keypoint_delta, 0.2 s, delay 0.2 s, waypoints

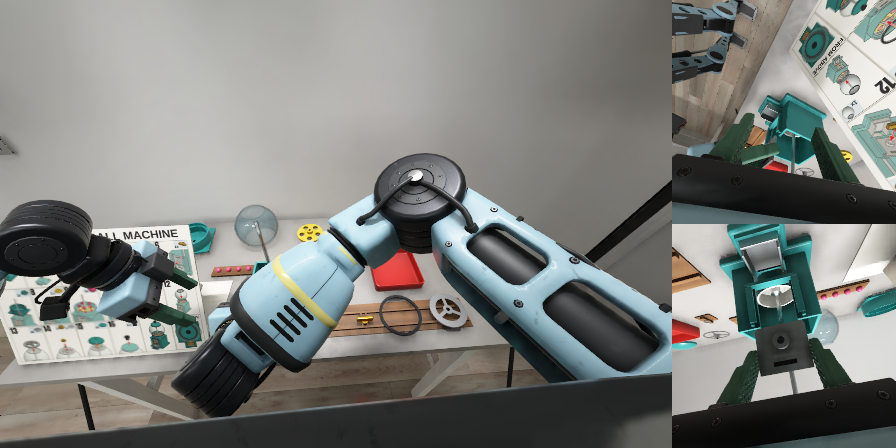R -148 422 248, -6 57 82, -100 0 -7, 59. L -275 384 212, 31 94 13, -38 0 92, 69. Base. Camera 578, 0 67 74, 100 0 0

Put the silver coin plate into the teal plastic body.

R501500501484502498513502500 L501500500 B500500500
